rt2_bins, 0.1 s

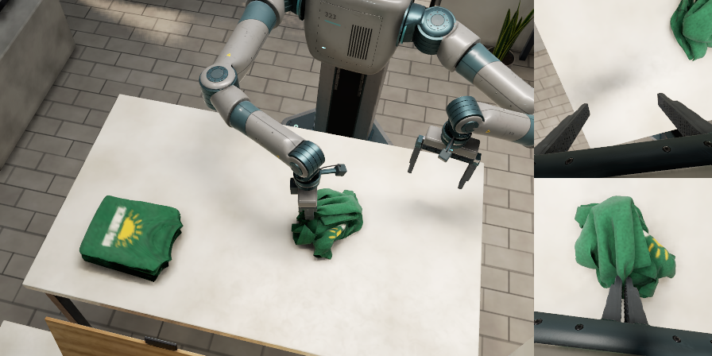R 652 80 62, -3 9 -100, 95 32 0, 5. L 452 372 138, 0 0 -100, 0 -100 0, 128. Base. Camera 1409 251 1405, -51 -20 -84, -37 93 0

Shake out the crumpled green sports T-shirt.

0 127 128 134 130 130 124 255 128 128 128 128 128 128 0 128 128 128
